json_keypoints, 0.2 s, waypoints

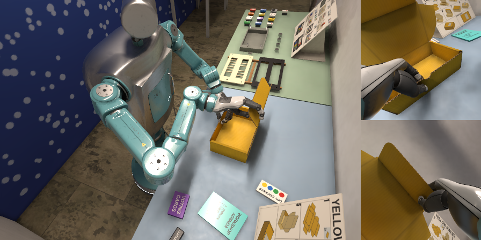R 561 -81 1014, 72 -5 -69, 69 12 71, 7, tips 20 64 113, 21 85 126, 4 87 125. L 430 31 830, -6 -34 -94, -98 20 -1, 0, tips 15 -40 124, 20 -53 125, 6 -52 125. Base. Camera 577 -598 1590, -33 57 -75, 91 39 -11
{"right": {"points": [474.7, -75.0, 1096.8, 551.7, -82.6, 1004.1, 570.2, -79.4, 1023.1], "thumb": [20.2, 64.1, 113.2], "index": [21.0, 85.2, 125.7], "middle": [3.9, 86.6, 125.0]}, "left": {"points": [437.4, 71.9, 942.9, 420.2, 33.1, 830.2, 439.8, 29.2, 830.4], "thumb": [14.7, -40.4, 123.6], "index": [19.7, -52.8, 124.6], "middle": [5.5, -51.5, 125.1]}, "base": [0.0, 0.0, 0.000]}

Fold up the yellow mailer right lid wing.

{"right": {"points": [471.0, -75.8, 1085.8, 557.4, -83.7, 1002.3, 570.1, -81.2, 1017.6], "thumb": [20.3, 69.2, 109.7], "index": [21.1, 83.2, 126.2], "middle": [4.0, 86.3, 125.0]}, "left": {"points": [438.9, 71.9, 936.8, 420.7, 33.7, 824.0, 440.3, 29.9, 824.0], "thumb": [15.0, -70.9, 107.9], "index": [19.0, -32.3, 114.1], "middle": [5.4, -36.5, 116.5]}}
